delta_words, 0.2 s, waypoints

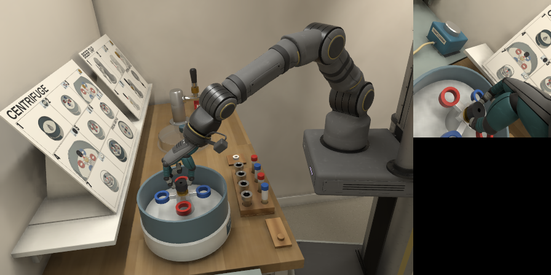R -99 420 564, 0 100 0, -99 1 -11, 14, tips 10 20 104, 13 55 105, 6 38 52. Base. Camera 563, -4 47 88, 100 9 0

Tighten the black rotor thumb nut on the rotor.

R right 0 cw 7 close 13t506513497i501488497m500500501 B500500500
